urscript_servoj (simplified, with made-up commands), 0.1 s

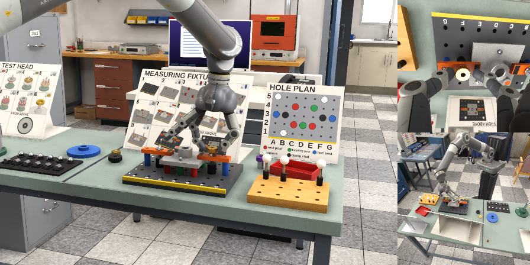R joints 18 56 23 73 -37 68 -135, 722 -34 84, -4 7 -100, -54 84 8, 34, tips 0 -30 176, 30 125 157, 0 27 179, -30 123 158. Torso joints 863. Base. Camera -61 -912 440, 62 74 -26, 77 -64 1
servoj([0.3171, 0.9824, 0.4048, 1.2662, -0.6371, 1.1796, -2.3590])
rq_move(199)
set_thumb([0.000, -0.030, 0.176])
set_index([0.030, 0.125, 0.157])
set_middle([0.000, 0.027, 0.179])
set_ring([-0.030, 0.123, 0.158])
set_torso([0.863])
set_base([0.000, 0.000, 0.0000])

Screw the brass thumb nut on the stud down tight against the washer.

servoj([0.3164, 0.9819, 0.4040, 1.2669, -0.6362, 1.1789, -2.3554])
rq_move(209)
set_thumb([0.000, -0.026, 0.176])
set_index([0.030, 0.124, 0.158])
set_middle([0.000, 0.021, 0.178])
set_ring([-0.030, 0.125, 0.157])
set_base([0.000, 0.000, 0.0003])
